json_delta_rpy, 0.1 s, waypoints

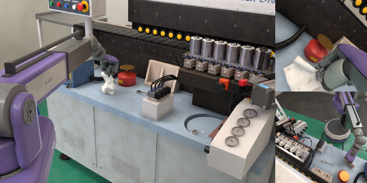R 323 815 126, 7 6 -100, 78 62 9, 0, tips 16 44 119, 23 56 122, 6 54 121, -8 28 65, -17 31 57. Camera 297 -590 669, 11 90 -41, 99 -11 2

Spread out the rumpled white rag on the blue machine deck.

{"arm": {"position": {"x": -8.3, "y": -54.0, "z": 23.2}, "rotation": {"roll": -0.8, "pitch": 0.6, "yaw": -3.5}, "grip": 0.01, "thumb": {"thumb_x": 1.0, "thumb_y": 9.1, "thumb_z": -4.5}, "index": {"index_x": -1.2, "index_y": -6.0, "index_z": -1.9}, "middle": {"middle_x": -0.3, "middle_y": -3.8, "middle_z": -1.6}, "ring": {"ring_x": -0.1, "ring_y": 0.1, "ring_z": -1.6}, "little": {"little_x": 0.5, "little_y": 0.1, "little_z": 0.8}}}
